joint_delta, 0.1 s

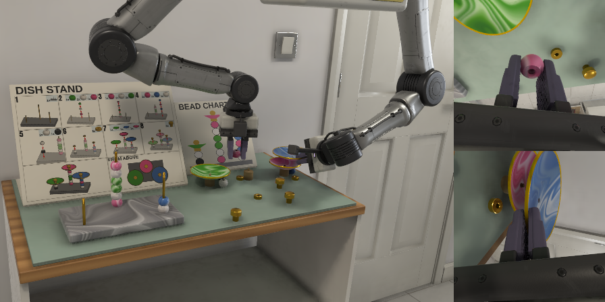R joints -4 24 -95 93 -70 -87 21, 124 -62 904, 90 1 -44, 44 1 90, 4. L joints 27 44 -107 127 15 -79 77, 120 162 943, 0 0 -100, -39 -92 0, 22. Torso joints 775. Base. Camera -898 745 1304, 84 -46 -29, -46 -88 5

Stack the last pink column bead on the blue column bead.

R512428502458519496472496 L510591449536451555428479 B500500500
